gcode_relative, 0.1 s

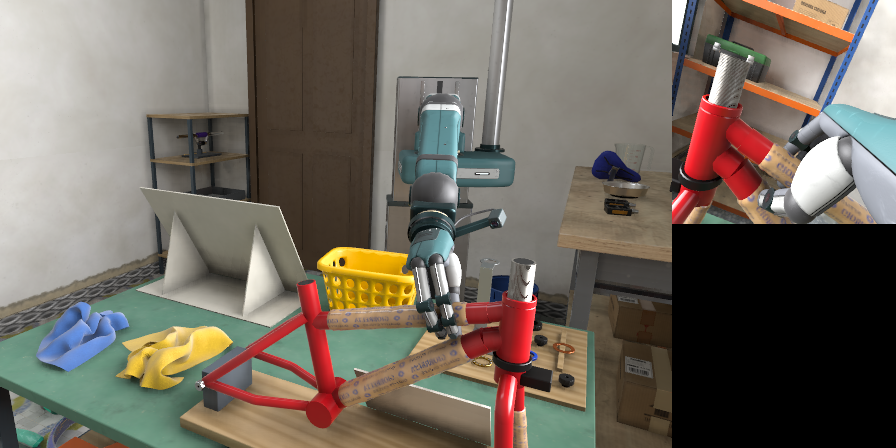R 939 -106 969, 54 18 -82, 78 -47 41, 12, tips 14 20 124, 21 51 124, 4 44 122. Base. Camera 1470 -211 1234, -97 -6 -26, -6 100 2

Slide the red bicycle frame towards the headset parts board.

G91 G1 X-1.0 Y-0.3 Z4.0 A0.0 B0.0 C0.0 S0.0
M100 (thumb) -0.1 0.9 -0.4
M100 (index) 0.0 -1.6 -0.2
M100 (middle) -0.1 -1.0 -0.5
